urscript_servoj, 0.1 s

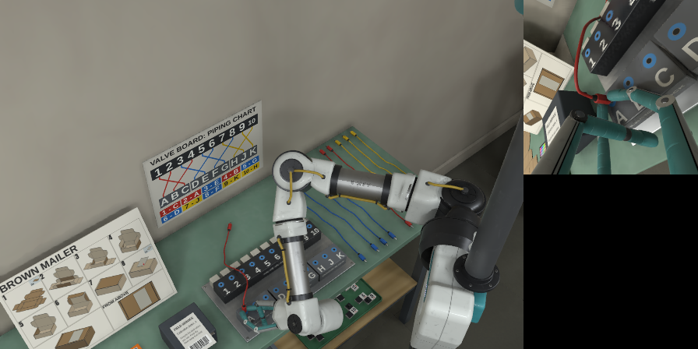R joints 93 3 -129 117 -144 93 149, 491 -27 60, 76 -16 -62, -58 26 -77, 38, tips 0 53 154, 8 -4 198, -12 -7 200. Torso joints 402. Base. Camera 153 752 1565, 23 -63 -74, -95 -32 -2
servoj([1.6257, 0.0575, -2.2475, 2.0391, -2.5183, 1.6288, 2.6007])
rq_move(199)
set_thumb([0.000, 0.053, 0.154])
set_index([0.008, -0.004, 0.198])
set_middle([-0.012, -0.007, 0.200])
set_torso([0.402])
set_base([0.000, 0.000, 0.0000])

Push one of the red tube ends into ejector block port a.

servoj([1.6158, 0.0371, -2.2531, 2.0243, -2.5169, 1.6490, 2.5974])
rq_move(221)
set_thumb([0.000, 0.053, 0.155])
set_index([0.001, -0.002, 0.197])
set_middle([-0.004, -0.006, 0.198])
set_base([0.000, 0.000, -0.0002])
